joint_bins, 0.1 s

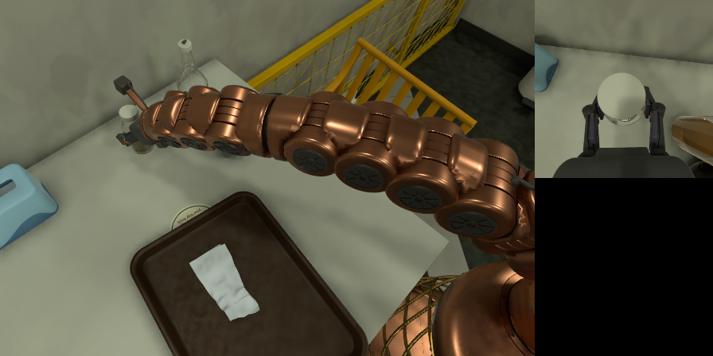R joints -19 24 -2 9 -18 9 26, 895 301 96, 73 14 -67, 19 -98 0, 52. Torso joints 503. Camera 349 450 718, 35 -38 -86, -70 -71 4

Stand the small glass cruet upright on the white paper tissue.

127 126 127 132 127 126 130 116 128
